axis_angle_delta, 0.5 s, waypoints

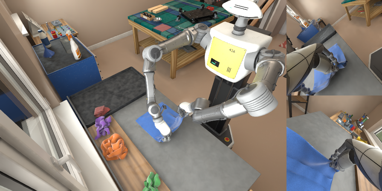R 624 36 67, 0 0 -100, 4 100 0, 0, tips 17 41 135, 27 54 136, 7 58 137, -11 51 131. L 429 7 125, 0 -1 -100, -3 100 -1, 0, tips 17 -42 135, 25 -58 136, 6 -56 137, -11 -51 132. Base. Camera 1027 448 1061, -37 -59 -72, -81 59 -7

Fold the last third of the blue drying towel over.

right position: 0.8 -2.0 4.6; thumb: 0.3 2.3 -1.0; index: -0.5 -1.4 -0.5; middle: -0.1 -1.0 -0.5; ring: 0.0 0.0 0.0
left position: -0.3 -1.0 1.3; thumb: 0.3 -2.6 -1.1; index: -0.2 1.2 -0.5; middle: 0.0 0.9 -0.5; ring: 0.0 0.0 0.0
base: 0.0 0.0 0.0
